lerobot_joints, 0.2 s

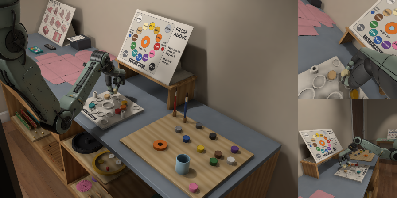R joints -67 17 104 0 -82 0, 297 556 70, 2 3 -100, 39 92 3, 13, tips 19 33 148, 21 77 150, 8 54 76, -13 52 67. Torso joints 560. Base. Camera 554 -799 831, -5 86 -51, 100 7 2
{"j1.pos": -66.8, "j2.pos": 16.6, "j3.pos": 103.9, "j4.pos": -0.2, "j5.pos": -81.6, "j6.pos": 0.0, "grip.pos": 11, "thumb_x.pos": 19.5, "thumb_y.pos": 33.4, "thumb_z.pos": 148.1, "index_x.pos": 20.6, "index_y.pos": 77.0, "index_z.pos": 149.7, "middle_x.pos": 8.4, "middle_y.pos": 53.8, "middle_z.pos": 75.5, "ring_x.pos": -13.3, "ring_y.pos": 52.1, "ring_z.pos": 67.4, "t1.pos": 559.5, "forward.pos": 0.0, "left.pos": 0.0, "turn_left.pos": 0.0}

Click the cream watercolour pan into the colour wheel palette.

{"j1.pos": -66.7, "j2.pos": 16.3, "j3.pos": 103.8, "j4.pos": 0.2, "j5.pos": -81.0, "j6.pos": 0.0, "grip.pos": 0, "thumb_x.pos": 21.5, "thumb_y.pos": 53.1, "thumb_z.pos": 142.3, "index_x.pos": 23.6, "index_y.pos": 58.0, "index_z.pos": 143.7, "middle_x.pos": 8.4, "middle_y.pos": 53.8, "middle_z.pos": 75.4, "ring_x.pos": -13.3, "ring_y.pos": 52.2, "ring_z.pos": 67.4, "t1.pos": 559.6, "forward.pos": 0.0, "left.pos": 0.0, "turn_left.pos": 0.0}
